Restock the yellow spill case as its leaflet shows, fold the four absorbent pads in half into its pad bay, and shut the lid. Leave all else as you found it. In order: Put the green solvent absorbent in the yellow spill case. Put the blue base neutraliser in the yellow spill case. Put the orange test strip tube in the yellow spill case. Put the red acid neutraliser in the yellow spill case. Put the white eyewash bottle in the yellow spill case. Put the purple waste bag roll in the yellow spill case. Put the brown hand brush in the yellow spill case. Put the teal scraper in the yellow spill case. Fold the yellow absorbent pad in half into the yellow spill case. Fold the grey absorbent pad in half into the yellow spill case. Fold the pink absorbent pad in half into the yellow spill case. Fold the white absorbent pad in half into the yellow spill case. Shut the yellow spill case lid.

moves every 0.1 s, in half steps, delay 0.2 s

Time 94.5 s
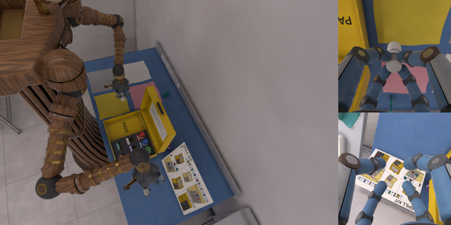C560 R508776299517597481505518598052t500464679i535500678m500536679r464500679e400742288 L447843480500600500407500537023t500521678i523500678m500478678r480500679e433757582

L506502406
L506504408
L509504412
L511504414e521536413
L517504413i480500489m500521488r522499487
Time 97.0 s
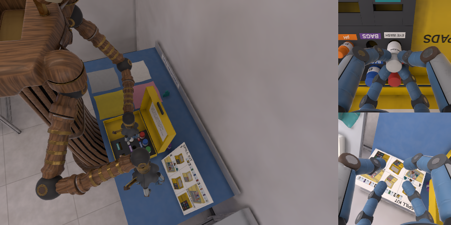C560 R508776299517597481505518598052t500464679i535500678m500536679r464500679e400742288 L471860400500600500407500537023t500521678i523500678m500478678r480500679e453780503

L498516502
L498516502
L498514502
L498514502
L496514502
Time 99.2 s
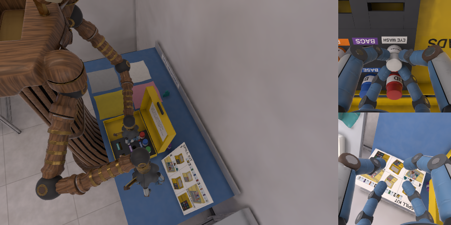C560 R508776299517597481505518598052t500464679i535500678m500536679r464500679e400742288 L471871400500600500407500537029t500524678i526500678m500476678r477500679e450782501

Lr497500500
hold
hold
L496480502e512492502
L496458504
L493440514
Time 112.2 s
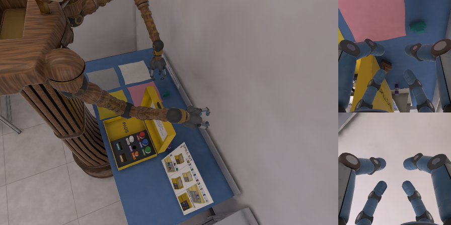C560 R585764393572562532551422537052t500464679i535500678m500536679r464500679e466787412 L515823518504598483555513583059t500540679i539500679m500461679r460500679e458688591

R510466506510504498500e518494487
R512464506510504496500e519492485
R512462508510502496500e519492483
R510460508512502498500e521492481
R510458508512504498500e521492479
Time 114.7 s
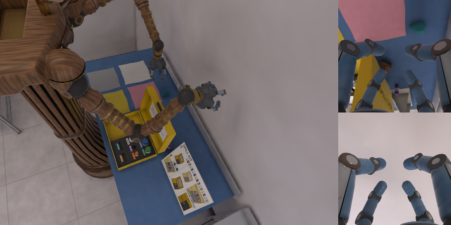C560 R595726409573554543563424488052t500464679i535500678m500536679r464500679e486775369 L515823518504598483555513583059t500540679i539500679m500461679r460500679e458688591

R491510514496500508500e508474448
R488514512494500508500e508474448
R488522508494502510500e506474450
R488528504496502510500e502474450
R486534501494502510500e498476450
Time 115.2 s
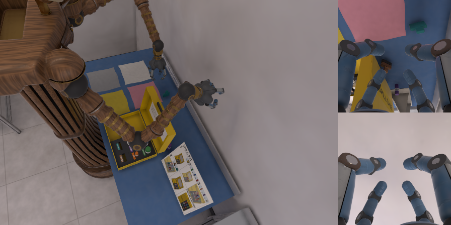C560 R593729414569560540569429488052t500464679i535500678m500536679r464500679e488769354 L515823518504598483555513583059t500540679i539500679m500461679r460500679e458688591

R484538497494504512500e498476452
R484542493494504512500e496476454
R484544489494504512500e494476454
R483546487494506512500e494478458
R481548485494506512500e494478460
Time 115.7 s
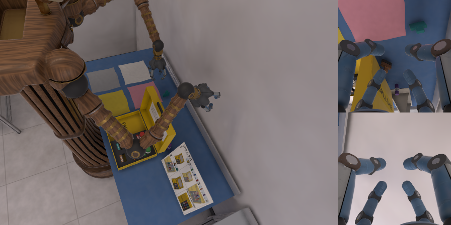C560 R589741413564569534576435489052t500464679i535500678m500536679r464500679e486763341 L515823518504598483555513583059t500540679i539500679m500461679r460500679e458688591

R481548483494506512500e493478462
R481546481494506512500e493480466
R479546481494506512500e493482470
R479544481494506512500e493482472
R481540481496506510500e493484474
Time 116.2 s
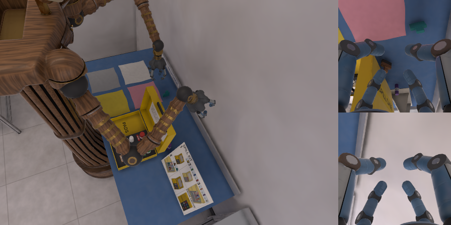C560 R585755408558577526581443487052t500464679i535500678m500536679r464500679e483759330 L515823518504598483555512583059t500540679i539500679m500461679r460500679e458688591

R481536481496504510500e493486476
R483532483496504508500e495486480
R485528485496504506500e495488484
R485524487498504506500e498490488
R488516488498504506500e500492492
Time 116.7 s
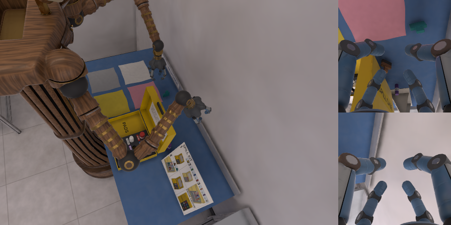C560 R581766403553582520585449485052t500464679i535500678m500536679r464500679e479755322 L515823518504598483555512583059t500540679i539500679m500461679r460500679e458688591

R490512492e502494496
R494508496e504494498
R496502498500500502500
hold
hold
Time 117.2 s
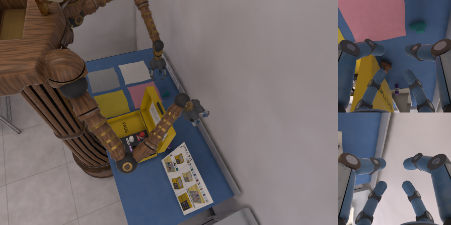C560 R579770400551584518586452483052t500464679i535500678m500536679r464500679e477754319 L515823518504598483555512583059t500540679i539500679m500461679r460500679e458688591

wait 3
R496498502
hold
R496498502
R496498502
hold
hold
Re510476488
Re513454471
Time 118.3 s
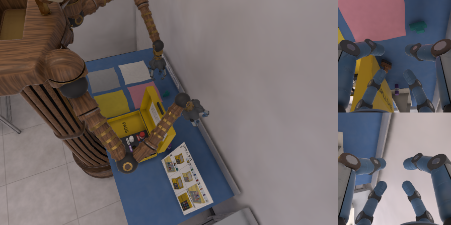C560 R579770401550585518586453483052t500464679i535500679m500536679r464500679e477754319 L515823518504598483555512583059t500540679i539500679m500461679r460500679e458688591

Re515442465
Re515440467
Re515440471
Re515438475
Re515436477
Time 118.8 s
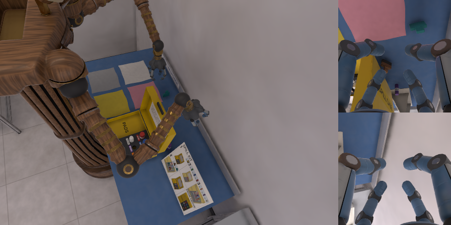C560 R579770401550585518586452483052t500464679i535500678m500536679r464500679e479743312 L515823518504598483555512583059t500540679i539500679m500461679r460500679e458688591

Re513436477
Re515434481
Re515432483
Re516432487
Re516432491
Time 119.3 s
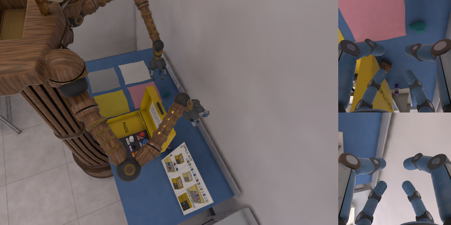C560 R579770401550585518586452483052t500464679i535500678m500536679r464500679e482726304 L515823518504598483555512583059t500540679i539500679m500461679r460500679e458688591

Re516430493
Re518430499
Re516434501
Re514432501
Re516432507
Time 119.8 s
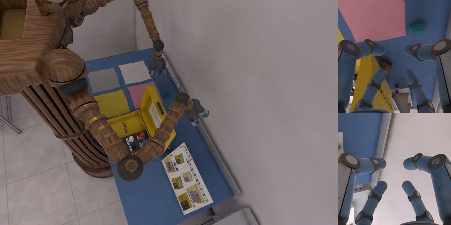C560 R579770401550585518586452483052t500464679i535500678m500536679r464500679e485706301 L515823518504598483555512583059t500540679i539500679m500461679r460500679e458688591

Re518430511
Re517432513
Re517432517
Re517430521
Re517434523
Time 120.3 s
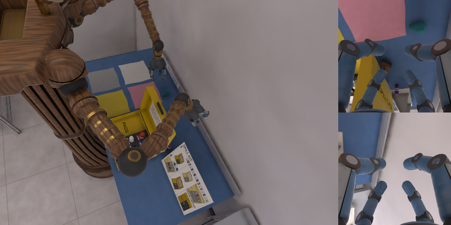C560 R579770400550585518586452483052t500464679i535500678m500536679r464500679e488688302 L515823518504598483555512583059t500540679i539500679m500461679r460500679e458688591

Re515438523
Re517438529
Re517440533
Re515440535
Re515444537
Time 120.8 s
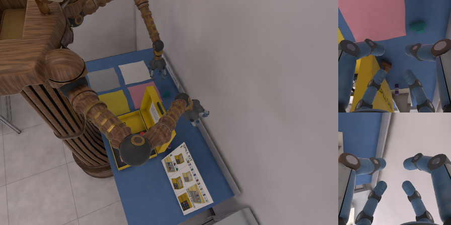C560 R579770401550585518586452483052t500464679i535500678m500536679r464500679e491669307 L515823518504598483555512583059t500540679i539500679m500461679r460500679e458688591

Re513456532
hold
hold
hold
hold
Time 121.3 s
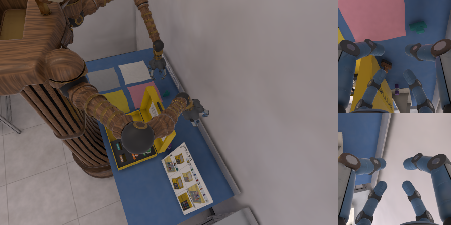C560 R579770401550585518586453483052t500464679i535500678m500536679r464500679e492656313 L515823518504598483555513583059t500540679i539500679m500461679r460500679e458688591

R496512504498504506500e516524507
R492526512496510512500e528546511
R491540520497514518500r501500500
R491548524497516522500
R493552526497520524500
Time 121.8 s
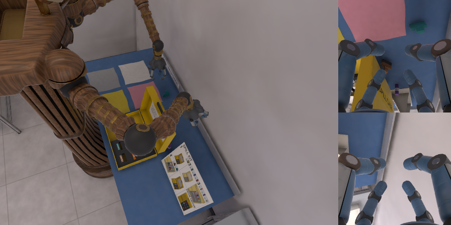C560 R578774402545588515588458480052t500464679i535500678m500536679r464500679e494661313 L515823518504598483555512583059t500540679i539500679m500461679r460500679e458688591

R491554526495522526500
R489556524495520528500t500504498i496500498m500495498r504500498e550540558
R489558524497520528500t500501500i499500500m500499500r501500500e546544556
R489558522495520528500t500503499i496500499m500495498r504500499e544554556
R489562518493520528500t500500501i501500501m500501501r499500501e542560558
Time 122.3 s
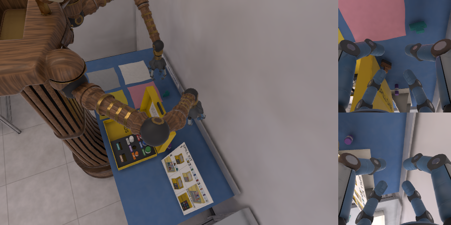C560 R575790408524597506591479464048t500466678i534500678m500534678r466500678e507670325 L515823518504598483555512583059t500540679i539500679m500461679r460500679e458688591

R487566515493516528500t500502499i498500499m500497499r502500499e538564559
R486570509491514528500t500505498i493500497m500492497r508500497e534564561
R482570499489510528500t500499501i501500501m500501501r499500501
R478570491489504526500
R475568483487500525500
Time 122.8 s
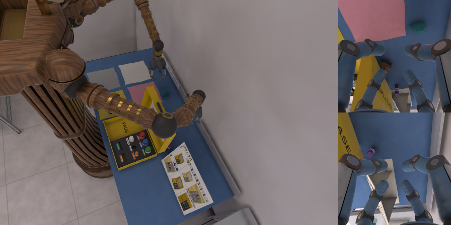C560 R572809412497600497587501450039t500470677i530500676m500528676r471500676e517685339 L515823518504598483555512583059t500540679i539500679m500461679r460500679e458688591

R475568477485498523500t500499500e518566557
R473568475487496523500e516562559
R473568473487496523500
R473566471487496523500
R475566473489496520500
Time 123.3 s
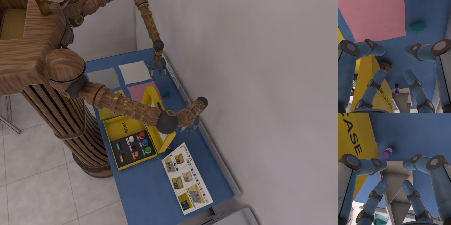C560 R565828406473595486585516450047t500466679i534500679m500533679r467500679e521702352 L515823518504598483555512583059t500540679i539500679m500461679r460500679e458687591

R473566475491496514500
R471566475492498510500
R471564475494498506500e485570523
R471562473496498504500
R473556473
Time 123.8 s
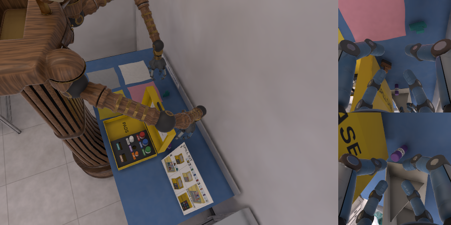C560 R557846399459588477583525450047t500466679i534500679m500533679r467500679e520720361 L515823518504598483555512583059t500540679i539500679m500461679r460500679e458687591

R477548477
R481540483
R486530489
R492516494
R496502498
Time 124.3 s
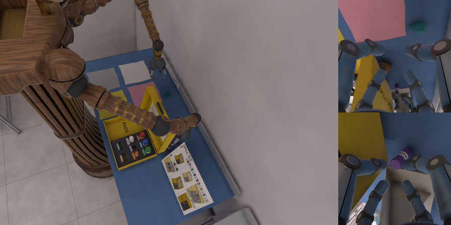C560 R551860393458587476583526450047t500466679i534500679m500533679r467500679e516732361 L515823518504598483555512583059t500540679i539500679m500461679r460500679e458687591

hold
hold
R496506498
R492514496
R490520494
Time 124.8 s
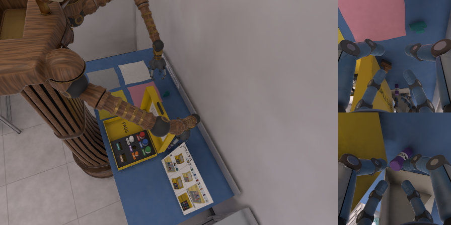C560 R551862392458587476583526450047t500466679i534500679m500533679r467500679e515733361 L515823518504598483555513583059t500540679i539500679m500461679r460500679e458687591

R490524492
R488530492
R488532492e484536513
R488528492
R490522494
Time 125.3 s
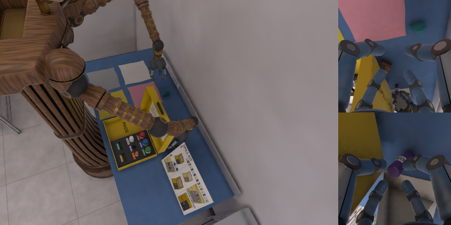C560 R549869391458587476583526450047t500466679i534500679m500533679r467500679e513738362 L515823518504598483555512583059t500540679i539500679m500461679r460500679e458687591

R492518496
R494512496
R494506498
hold
hold
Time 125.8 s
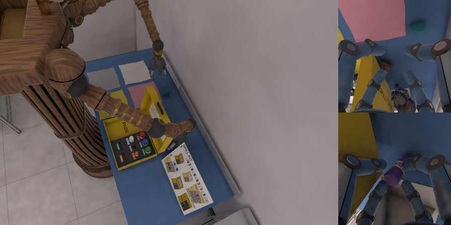C560 R547874389458587476583526450047t500466679i534500679m500533679r467500679e511743363 L515823518504598483555512583059t500540679i539500679m500461679r460500679e458687591

Rt500502500i497500500m500497500r503500500
Rt500505500i495500500m500495500r505500500
R498498500m500494500
Rt500505500i495500500m500494500r505500500
Rt500505500i495500500m500494500r505500500
Ri495500500m500494500r505500500
Rt500505500i495500500m500494500r506500500
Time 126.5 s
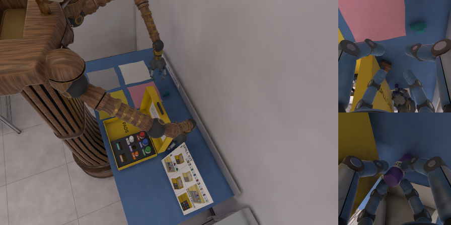C560 R547875389458587476583526450037t500471679i529500679m500528679r471500679e511743363 L515823518504598483555513583059t500540679i539500679m500461679r460500679e458688591

Rt500501500i499500499m500498499r502500499
Rt500505498i492500496m500492496r508500496
Rt500509495i485500492m500486492r514500492
Rt500510494i484500492m500484491r516500492
Rt500508496i487500494m500488494r512500494
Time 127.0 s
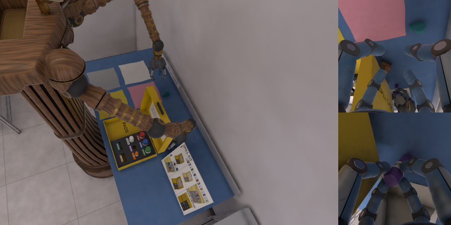C560 R547875389458588476583526450029t500475679i526500679m500524679r475500679e511743363 L515823518504598483555513583059t500540679i539500679m500461679r460500679e458688591

Rr511500495
hold
Ri488500494
R498494500
R502478504
R510458510
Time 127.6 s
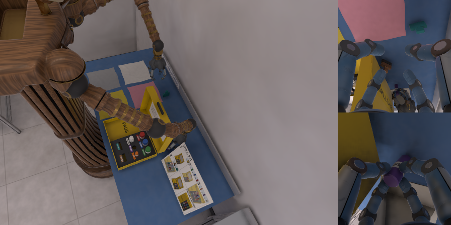C560 R547875389458587476583526450027t500476678i525500679m500523679r476500678e511743363 L515823518504598483555513583059t500540679i539500679m500461679r460500679e458687591

R517438515
R521426521500502500500e520458503
R523420527500502498500t500508496i487500494m500487494
R525420533t500509495i485500492m500485492r513499493
R525420537502500498500t500510494i483500491m500483491r515499492
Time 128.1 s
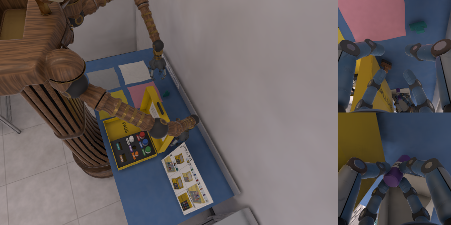C560 R551863393458588476583525450027t500476678i525500679m501523679r476500678e514735360 L515823518504598483555513583059t500540679i539500679m500461679r460500679e458688591

R526422541t500511494r516499492e519458519
R524420541502500498500r515499493e521456523
R524416543502500496500t500509496i485500492m500485492r512499494e517458517
R524412539t500507497i488500494m500488494r509499496e513458516
R523410531502500498500t500508496i486500493m500486493r511499495e517456519
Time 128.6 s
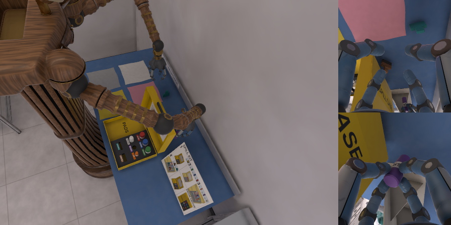C560 R559841403461589477584524450026t500476678i525500678m501522679r477500678e519722360 L515823518504598483555513583059t500540679i539500679m500461679r460500679e458687591

R525408515t500510495i484501492m500484492r513499494e512452510
R524406503t500511495i483501491m500483491r515499493e508454504
R524404495e508456504
R522404493e506454504
R519408485500502502500e504458500
